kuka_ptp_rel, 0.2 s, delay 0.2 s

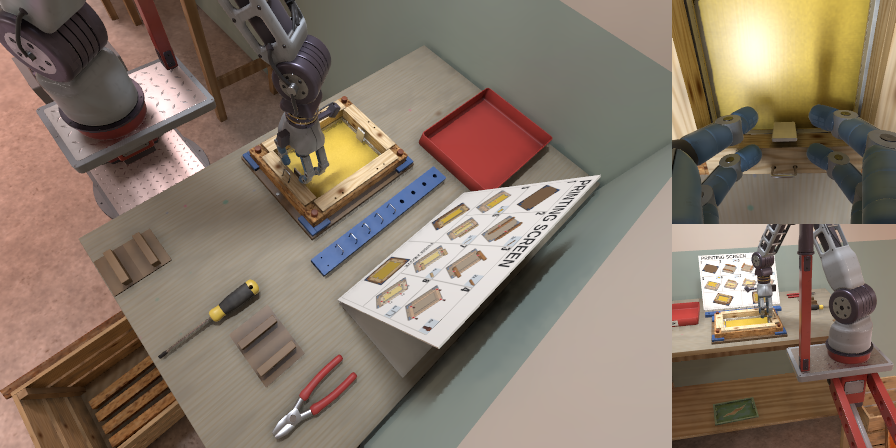R joints -33 26 118 0 36 32, 693 256 888, -1 0 -100, 100 0 -1, 40, tips 18 -28 146, 18 28 146, -18 28 147, -18 -28 147. Torso joints 380. Base. Camera 1036 -15 1505, -27 35 -90, 65 75 10

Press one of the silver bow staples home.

PTP_REL {A1 -0.08, A2 0.54, A3 0.02, A4 0.04, A5 -0.56, A6 0.04}
GRIP(40.1)
